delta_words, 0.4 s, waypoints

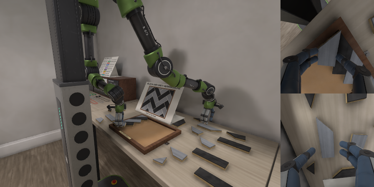R 452 370 831, -1 100 0, -80 -1 -60, 60, tips 0 -39 145, 12 39 146, -12 39 146. L -135 384 830, 0 100 3, 10 -3 99, 43, tips 0 30 146, 12 -30 146, -12 -30 146. Base. Camera 1235, 0 21 98, 100 1 0

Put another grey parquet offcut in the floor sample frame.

R right 0 open 1t500500500i500500500m500501500 L down 8 tipnear 1 close 15t500492498i500506499m500508498 B500500501
